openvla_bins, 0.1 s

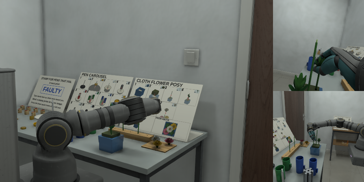R -132 117 1409, -76 65 -5, -55 -60 59, 5, tips 12 29 104, 17 48 105, 4 46 105. Base. Camera 491, 2 -99 -16

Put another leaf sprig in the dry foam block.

128 129 128 128 128 128 5 128 128 128 128 128 128 128 128 128 128 128 128
